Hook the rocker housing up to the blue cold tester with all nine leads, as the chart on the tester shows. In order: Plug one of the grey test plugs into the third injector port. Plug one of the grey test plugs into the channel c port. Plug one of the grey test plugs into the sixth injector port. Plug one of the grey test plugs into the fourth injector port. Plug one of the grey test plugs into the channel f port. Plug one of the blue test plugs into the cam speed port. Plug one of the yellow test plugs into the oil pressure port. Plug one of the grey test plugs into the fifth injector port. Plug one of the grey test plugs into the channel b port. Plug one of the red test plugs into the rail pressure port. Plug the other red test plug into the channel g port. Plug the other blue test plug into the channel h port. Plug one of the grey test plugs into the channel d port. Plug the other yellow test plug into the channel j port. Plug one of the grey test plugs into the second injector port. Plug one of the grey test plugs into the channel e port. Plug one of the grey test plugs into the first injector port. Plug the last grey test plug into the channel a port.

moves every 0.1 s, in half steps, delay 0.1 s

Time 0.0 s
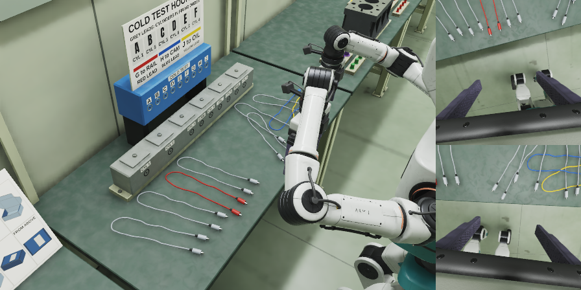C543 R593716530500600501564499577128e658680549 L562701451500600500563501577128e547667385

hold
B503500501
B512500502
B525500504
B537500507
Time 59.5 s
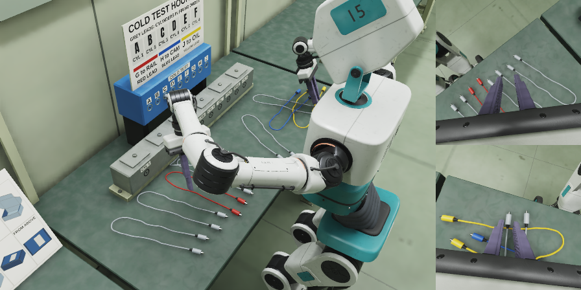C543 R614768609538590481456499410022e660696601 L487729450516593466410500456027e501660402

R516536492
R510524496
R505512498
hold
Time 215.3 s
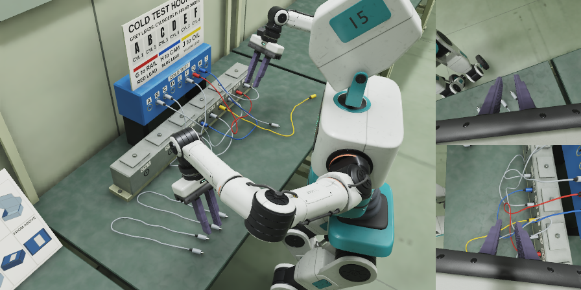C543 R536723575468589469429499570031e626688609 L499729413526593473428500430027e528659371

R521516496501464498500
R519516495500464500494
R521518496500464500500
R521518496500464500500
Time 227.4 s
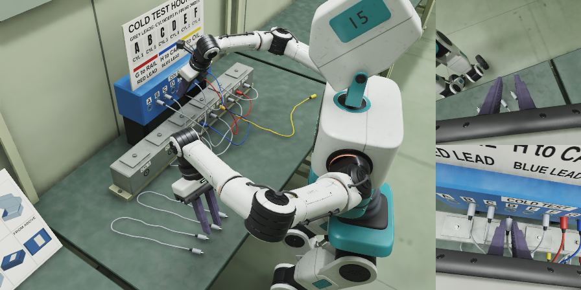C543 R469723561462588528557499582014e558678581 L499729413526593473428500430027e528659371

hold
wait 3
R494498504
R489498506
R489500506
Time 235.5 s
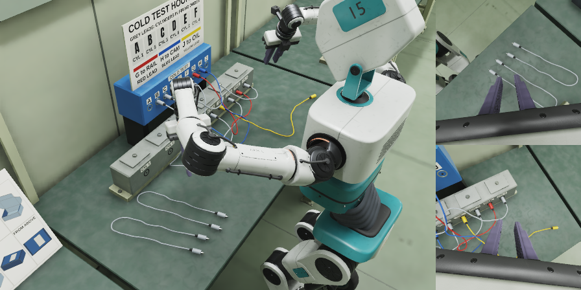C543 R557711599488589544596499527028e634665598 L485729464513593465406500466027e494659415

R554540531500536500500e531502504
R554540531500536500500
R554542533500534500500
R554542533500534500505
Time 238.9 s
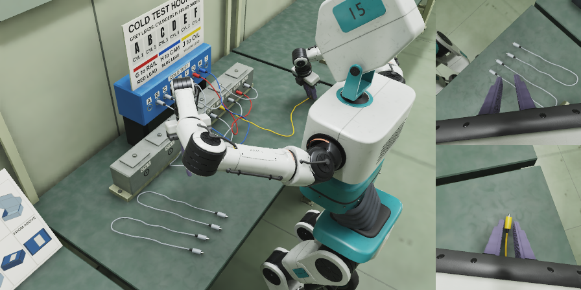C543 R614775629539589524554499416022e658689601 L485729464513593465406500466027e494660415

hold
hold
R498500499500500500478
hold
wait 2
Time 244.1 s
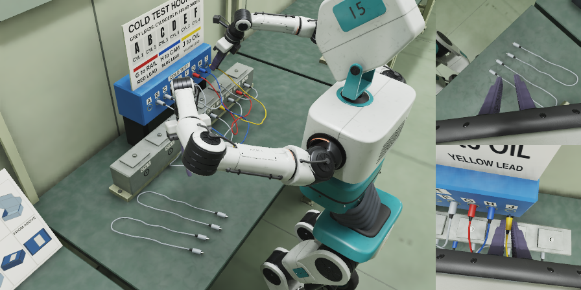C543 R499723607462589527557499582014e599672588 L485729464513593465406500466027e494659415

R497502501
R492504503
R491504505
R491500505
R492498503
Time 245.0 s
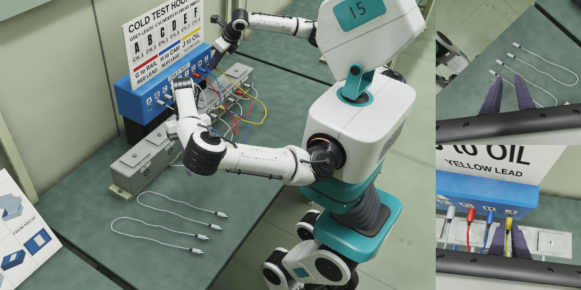C543 R497723608463589527557499582014e597673586 L486729464513593465406500466027e494659415

R494500504500500500500
R494500504
hold
hold
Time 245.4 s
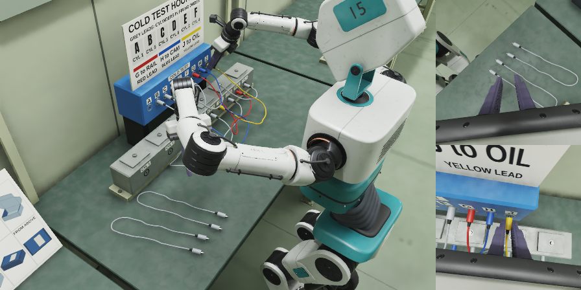C543 R497723609463589527557499582014e596673585 L486729464513593465406500466027e494659415

R491502505
R489502506
R488502508
R486502507
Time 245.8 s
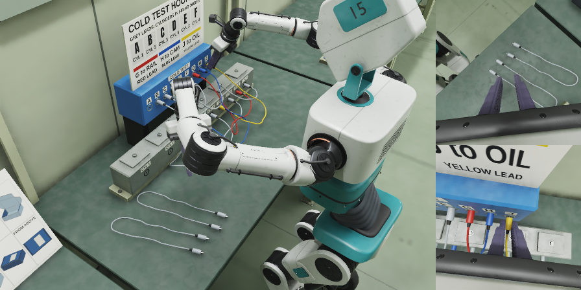C543 R496723609464589526557499582014e594673584 L486729464513593465406500466027e494659415

R486502507
R489502506
hold
hold
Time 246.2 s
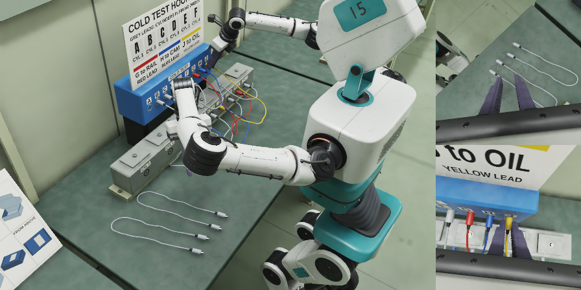C543 R495723609464589527557498582013e594673584 L486729464513593465406500466027e494659415

R495502502
R500502500
R503502497
R507502494
R507502494
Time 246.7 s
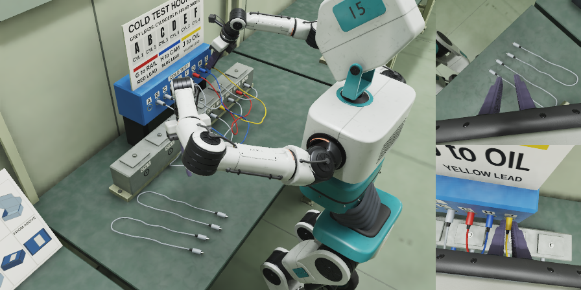C543 R495723609462589527557499582014e595673585 L485729464513593465406500466027e494659415

hold
hold
R507502494497500497514
hold
hold
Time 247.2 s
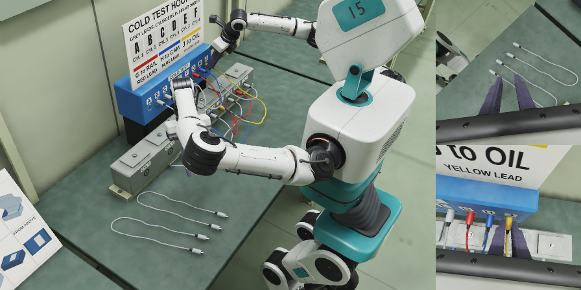C543 R496723609462588528557499582014e596673585 L485729464513593465406500466027e494659415

hold
hold
hold
hold
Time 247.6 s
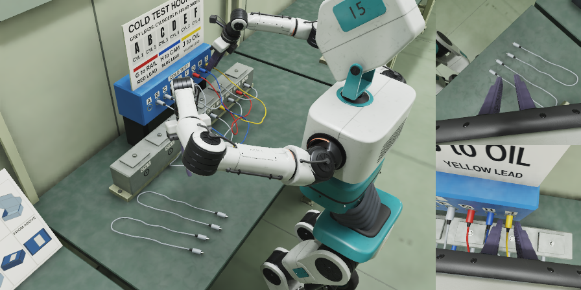C543 R496724609463589527557499582028e596673585 L485729464513593465406500466027e494659415

R509478495
R522458489
R539444483500502500500
R556446479500504500505e548464519
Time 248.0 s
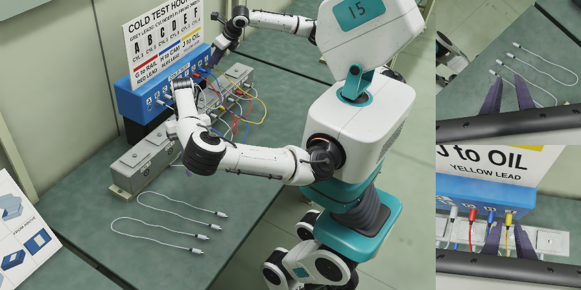C543 R499719608463589527557499582028e598671586 L485729464513593465406500466027e494659415

R573460480499508497500e560468527
R585480481497510497508e567482531
R591490483497510497500e570490528
R593494484497512497504e570494524
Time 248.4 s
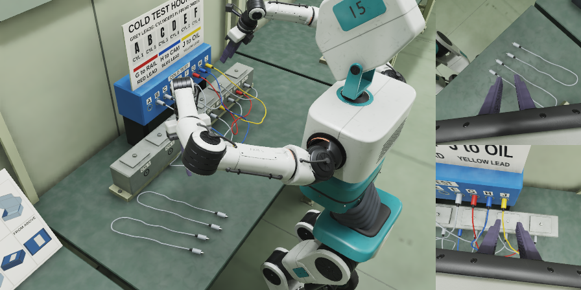C543 R514710603465589529561499579035e611665592 L485729464513593465406500466027e494659415

R593494488495512496500e569494521
R595494493495510496505
R598502499494510493500
R596510502492510493504
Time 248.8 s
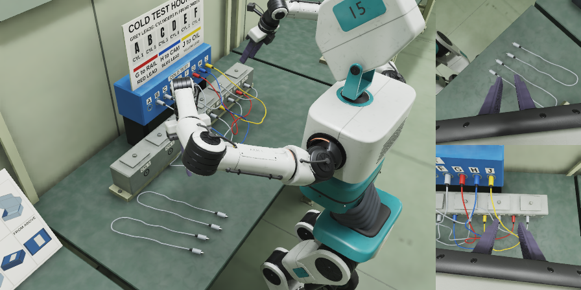C543 R534708601468590530567499574044e627664597 L485729464513593465406500466027e494659415

R595512504492510493500
R595510506492510493505
R595512506492510493500
R595514506492510493504
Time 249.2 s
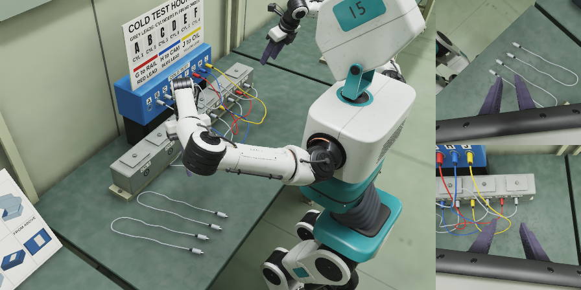C543 R555710601474593527573500569053e643667600 L485729464513593465406500466027e494659415

R595512506492510493500e571514494
R595510506494510493505e571514490
R593508505495510491500
R588508506494510493500
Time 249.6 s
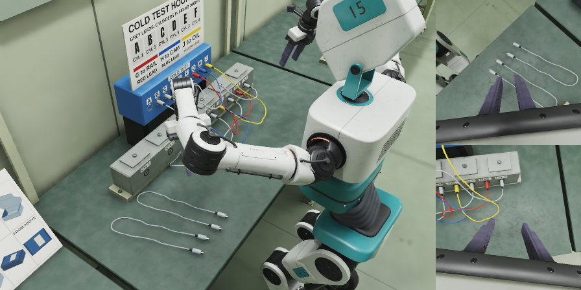C543 R576713602480595525577500563062e660671599 L485729464513593465406500466027e494659415

R569506504493508495500
R546504504495506496500
R523502501
R506500500499500497505
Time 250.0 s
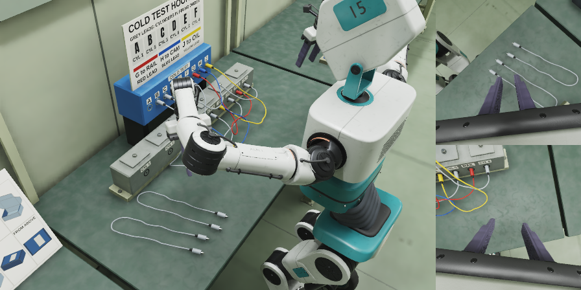C543 R592714603484596522581500558062e672676596 L486729464513593465406500466027e494659415

hold
hold
R500502500500500500497
hold
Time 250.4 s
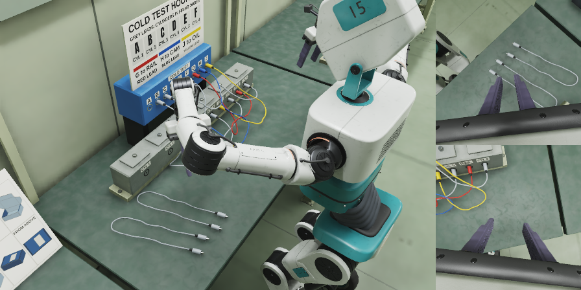C543 R592714603485597522581499559067e672676596 L485729464513593465406500466027e494659415

R500500500
hold
hold
L504512500500490500500
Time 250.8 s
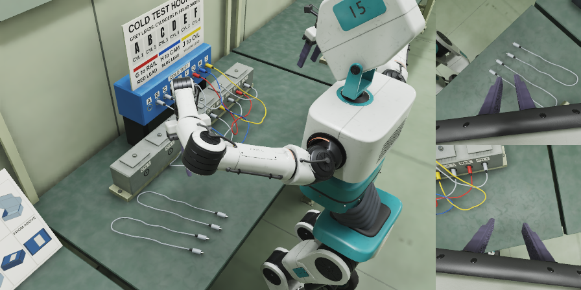C543 R592714603485597522581499559065e672676596 L485729464513593465406500466027e494659415

L510524497498480499505
L517534496499472497500
L520540497499466497500
L521544496498464499500
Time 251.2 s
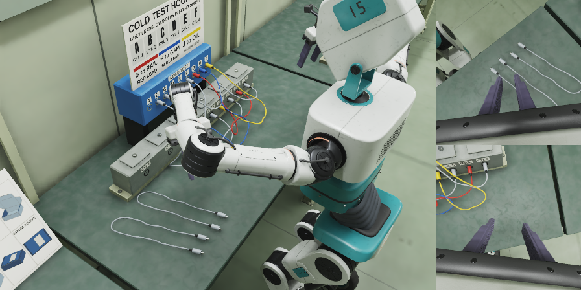C543 R592714603485597522581499559065e672676596 L488734464518592466411501453032e494661414

L520546497498464499500
L519546497499464497500
L519546495499464497500e498536478
L519546495498464499503e499536476
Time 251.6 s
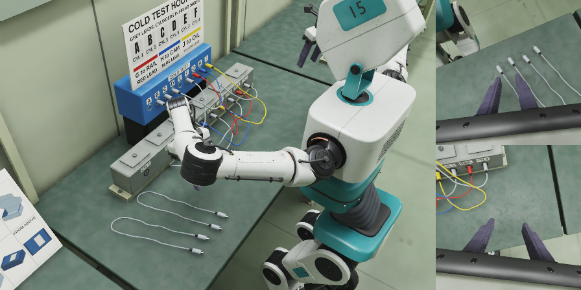C543 R592714603485597522581499559065e672676596 L492744463528592471428501431032e493666412

L520546497498464499500e499534476
L520544499500464500500e500534474
L518544499501466498500e502538473
L513534499501474498503e504528480
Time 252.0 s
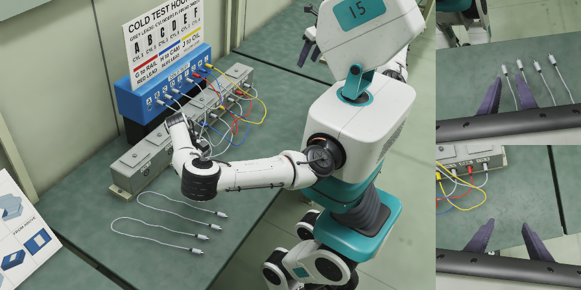C543 R592714603485597522581499559065e672676596 L497754462536591479450500414032e492674406

L510520497498482499496e503516486
L504508500
L502502501500498500500
L500500500
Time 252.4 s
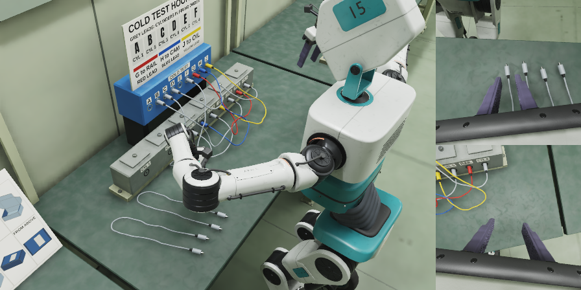C543 R592714603485597522581499559065e672676596 L499759461539591484463500407031e493678403

hold
hold
hold
L505512498500500500491
L512526496500498500500
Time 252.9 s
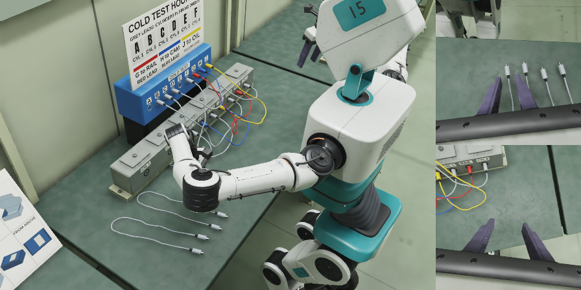C543 R592714603485597522581499559065e672676596 L499759461539591484463500407031e493678403

L519538495
L523544492500498500500
L523548492e502526490
L522546494502498501500
